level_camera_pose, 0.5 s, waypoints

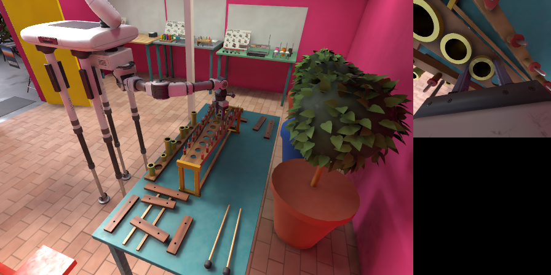R 93 711 1246, 0 100 0, 56 0 -83, 50. Base. Camera 933, 1 58 82, 100 -1 0
R523678561500600500556500417050 B500500500

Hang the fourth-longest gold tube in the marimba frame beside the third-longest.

R523676562501600500556500417065
